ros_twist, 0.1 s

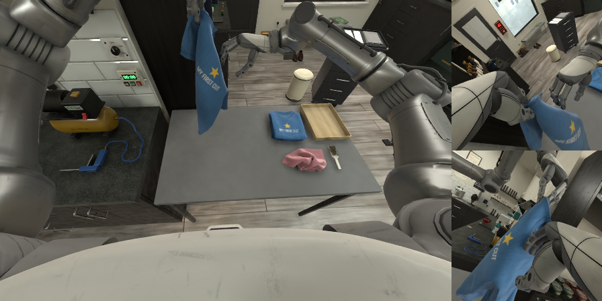R 691 -54 374, 0 59 -81, 21 79 58, 54, tips 13 15 134, 24 86 135, 6 86 135, -12 86 131. L 691 47 522, 0 0 -100, -94 34 0, 0, tips 17 -44 135, 24 -57 136, 8 -55 136, -11 -52 132. Base. Camera 127 -4 681, 54 -3 -84, -5 -100 0

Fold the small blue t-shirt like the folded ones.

right_twist: {linear: {x: 0.002, y: -0.032, z: 0.039}, angular: {x: 0.00, y: 0.00, z: 0.00}}
right_gripper: {position: 0.054}
right_thumb: {thumb_x: 0.000, thumb_y: 0.000, thumb_z: 0.000}
right_index: {index_x: 0.000, index_y: 0.000, index_z: 0.000}
right_middle: {middle_x: 0.000, middle_y: 0.000, middle_z: 0.000}
right_ring: {ring_x: 0.000, ring_y: 0.000, ring_z: 0.000}
left_twist: {linear: {x: 0.000, y: 0.000, z: 0.000}, angular: {x: 0.00, y: 0.00, z: 0.00}}
left_gripper: {position: 0.000}
left_thumb: {thumb_x: 0.000, thumb_y: 0.000, thumb_z: 0.000}
left_index: {index_x: 0.000, index_y: 0.000, index_z: 0.000}
left_middle: {middle_x: 0.000, middle_y: 0.000, middle_z: 0.000}
left_ring: {ring_x: 0.000, ring_y: 0.000, ring_z: 0.000}
cmd_vel: {linear: {x: 0.000, y: 0.000}, angular: {z: 0.00}}
